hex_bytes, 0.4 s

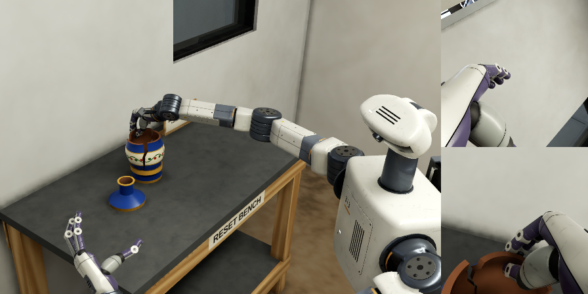R -271 873 1633, -33 94 10, -59 -29 75, 2, tips 15 36 124, 25 51 125, 6 55 125, -10 43 56, -22 42 51. L -206 688 854, 25 -38 89, 91 41 -7, 96, tips 16 22 117, 21 -116 118, 4 -117 119, -13 -117 116, -28 -114 95. Base. Camera 1879, 2 49 87, 100 -4 0

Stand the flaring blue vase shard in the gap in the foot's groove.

7ED7C780B7848037E8FFF800800800800800800800800800800800800800800800800800800800800800000800800800800800800800800800800800800800800800800800800
